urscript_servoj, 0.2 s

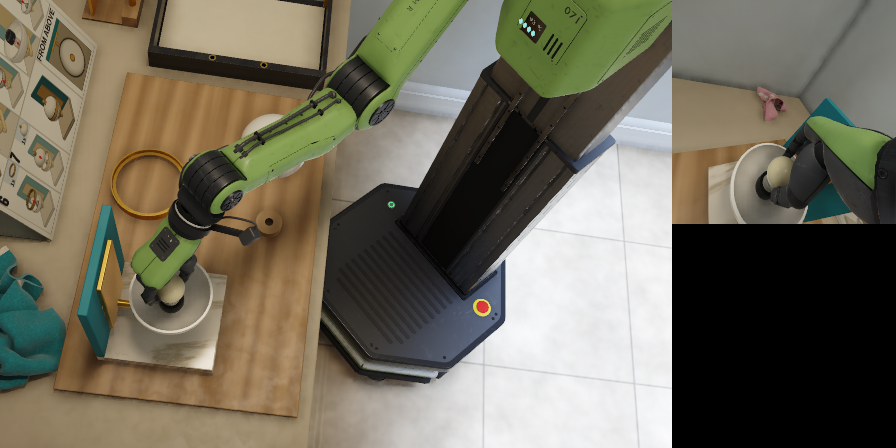R joints 33 -4 70 -66 1, 664 -109 179, 0 6 -100, 100 3 0, 24, tips 12 19 124, 15 71 125, 7 45 63, -10 43 56. Torso joints 883. Base. Camera 864 253 1357, -37 -23 -90, -76 63 15
servoj([0.5723, -0.0663, 1.2281, -1.1583, 0.0136])
rq_move(191)
set_thumb([0.012, 0.019, 0.124])
set_index([0.015, 0.071, 0.125])
set_middle([0.007, 0.045, 0.063])
set_ring([-0.010, 0.043, 0.056])
set_torso([0.883])
set_base([0.000, 0.000, 0.0000])

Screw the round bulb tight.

servoj([0.5718, -0.0641, 1.2294, -1.1584, 0.0188])
rq_move(182)
set_thumb([0.012, 0.017, 0.124])
set_index([0.015, 0.074, 0.125])
set_ring([-0.010, 0.042, 0.056])
set_base([0.000, 0.000, 0.0006])
